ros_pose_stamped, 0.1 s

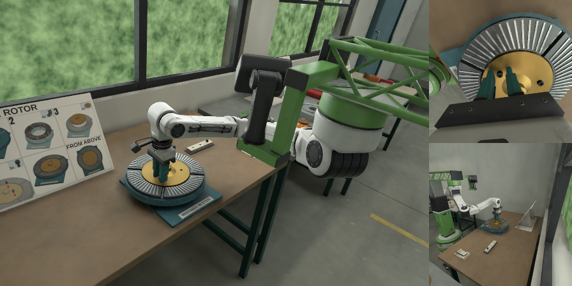R 811 123 82, -1 0 -100, 100 -8 -1, 26. Base. Camera 169 664 700, 54 -68 -49, -73 -67 13
pose: {position: {x: 0.8108, y: 0.1233, z: 0.0822}, orientation: {x: -0.735, y: -0.678, z: 0.003, w: 0.000}}
gripper: {position: 0.0259}
base: {forward: 0.0000, left: 0.0000, turn_left: 0.000}

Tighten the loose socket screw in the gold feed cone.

pose: {position: {x: 0.8106, y: 0.1236, z: 0.0819}, orientation: {x: -0.733, y: -0.680, z: 0.003, w: 0.000}}
gripper: {position: 0.0189}
base: {forward: 0.0000, left: 0.0001, turn_left: 0.000}
